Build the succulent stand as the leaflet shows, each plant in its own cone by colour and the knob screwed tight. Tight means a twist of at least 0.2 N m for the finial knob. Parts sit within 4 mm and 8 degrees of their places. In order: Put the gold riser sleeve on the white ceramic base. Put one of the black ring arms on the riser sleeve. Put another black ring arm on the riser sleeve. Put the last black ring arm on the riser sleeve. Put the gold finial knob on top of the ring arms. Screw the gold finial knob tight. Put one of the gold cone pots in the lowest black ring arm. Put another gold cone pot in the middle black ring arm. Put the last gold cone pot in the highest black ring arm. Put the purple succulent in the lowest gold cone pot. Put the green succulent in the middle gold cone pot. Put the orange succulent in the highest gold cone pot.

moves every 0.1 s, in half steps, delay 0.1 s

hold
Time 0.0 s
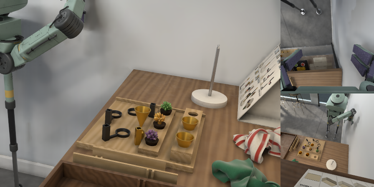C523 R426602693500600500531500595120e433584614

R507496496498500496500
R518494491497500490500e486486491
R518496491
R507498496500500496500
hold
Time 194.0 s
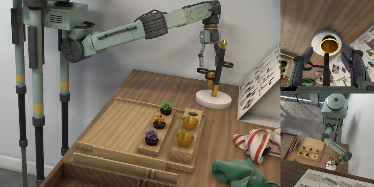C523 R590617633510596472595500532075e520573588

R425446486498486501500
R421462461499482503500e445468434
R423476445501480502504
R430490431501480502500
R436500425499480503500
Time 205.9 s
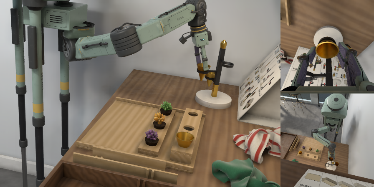C523 R579613609530595503491500600058e495581550

R502498499
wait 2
R502502499
R502504499
R501506497
R501508497
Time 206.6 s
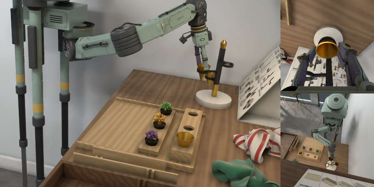C523 R579613609530595503491500600058e495580550

R501508497
R502510499
R502514499
R502516499
hold
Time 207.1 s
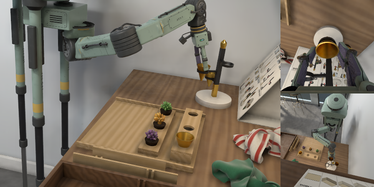C523 R579614609531595503491500600058e495581550

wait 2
R499508498
R501504497
R502500499
R502496499
hold
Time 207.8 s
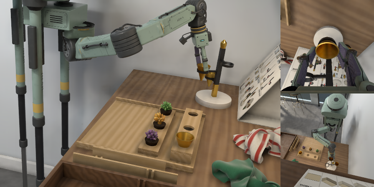C523 R579614609530595503491500600058e495581550

R500498500
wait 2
R500502500
R502504499
R502506499
R502508499
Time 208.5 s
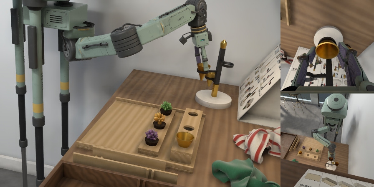C523 R579614609530595503491500600058e495581550

hold
R502506499500500500517
hold
hold
hold
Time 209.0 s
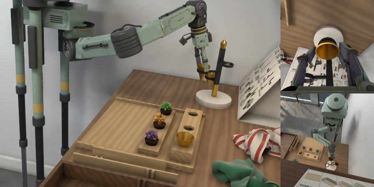C523 R579615608530595503491500600065e495582550

hold
hold
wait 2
R492482497
R482460492e483476496
R467444477
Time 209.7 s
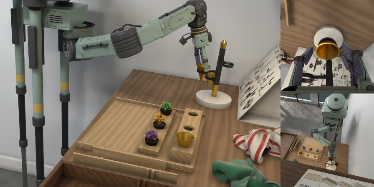C523 R579613608530595503491500600075e495581550

R455438460500502500500
R454452441500506500500
R454466426500508500500e439494467
R456482414500508500500
R460490413500508500505
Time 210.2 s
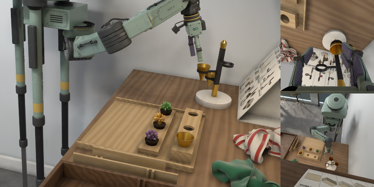C523 R568600596531595502495500600075e483576544

R464498409500508500500e437516468
R468504407500508500500
R470510406500510500500e442520474
R474512407499510498500
R476514406499508498500
